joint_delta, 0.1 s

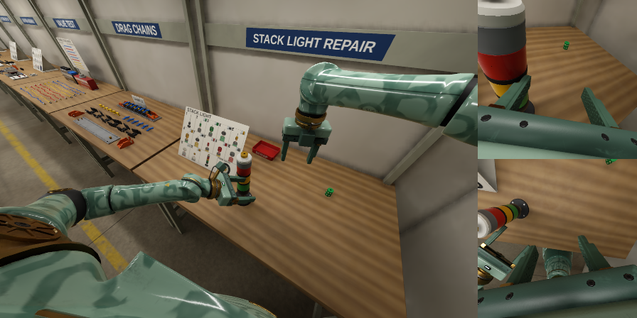R joints 107 1 -107 66 141 -98 78, 497 15 342, 0 -1 -100, 23 -97 1, 66. L joints 21 56 -52 116 45 -21 15, 440 148 183, 62 -66 -43, -73 -68 0, 84. Torso joints 506. Base. Camera 100 33 669, 67 29 -68, 40 -92 0

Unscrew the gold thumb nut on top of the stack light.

R499495500494501498500500 L502503498498502505497501 B501503507
